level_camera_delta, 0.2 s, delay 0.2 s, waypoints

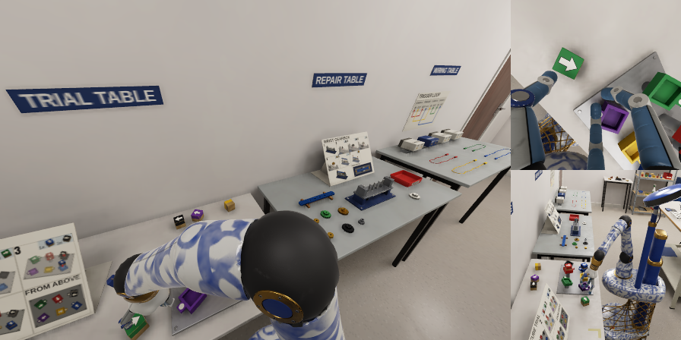R -292 580 240, -25 94 22, 62 -1 78, 54, tips 0 -70 147, 15 9 146, -15 9 147. Base. Camera 678, 0 50 87, 100 0 0

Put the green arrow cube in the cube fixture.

R463515485499501502499t500500500i500500500m500500500 B500500500
